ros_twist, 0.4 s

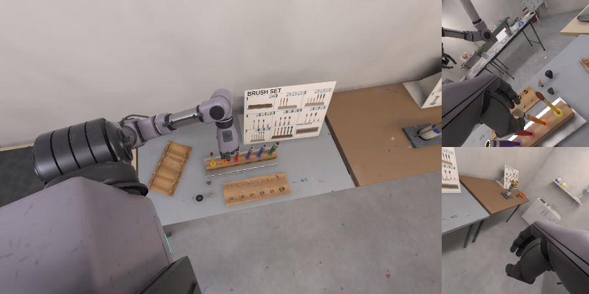R 440 -311 1120, 0 1 -100, 100 0 0, 24, tips 15 27 124, 22 66 125, 5 66 125, -11 40 66, -27 38 60. L 314 280 990, 9 -1 -100, 32 95 2, 27, tips 15 -26 124, 22 -68 126, 5 -68 125, -11 -40 66, -27 -38 59. Base. Head 64 68. Camera 185 51 1684, 16 34 -93, 90 -44 0

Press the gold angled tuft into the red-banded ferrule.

right_twist: {linear: {x: 0.000, y: 0.000, z: 0.000}, angular: {x: 0.00, y: 0.00, z: 0.00}}
right_gripper: {position: 0.024}
right_thumb: {thumb_x: 0.000, thumb_y: 0.000, thumb_z: 0.000}
right_index: {index_x: 0.000, index_y: 0.000, index_z: 0.000}
right_middle: {middle_x: 0.000, middle_y: 0.000, middle_z: 0.000}
right_ring: {ring_x: 0.000, ring_y: 0.000, ring_z: 0.000}
right_little: {little_x: 0.000, little_y: 0.000, little_z: 0.000}
left_twist: {linear: {x: 0.026, y: 0.047, z: 0.078}, angular: {x: -0.03, y: -0.06, z: -0.10}}
left_gripper: {position: 0.027}
left_thumb: {thumb_x: 0.000, thumb_y: 0.000, thumb_z: 0.000}
left_index: {index_x: 0.000, index_y: 0.000, index_z: 0.000}
left_middle: {middle_x: 0.000, middle_y: 0.000, middle_z: 0.000}
left_ring: {ring_x: 0.000, ring_y: 0.000, ring_z: 0.000}
left_little: {little_x: 0.000, little_y: 0.000, little_z: 0.000}
cmd_vel: {linear: {x: 0.000, y: 0.000}, angular: {z: 0.000}}
head: {pan: 0.00, tilt: 0.00}
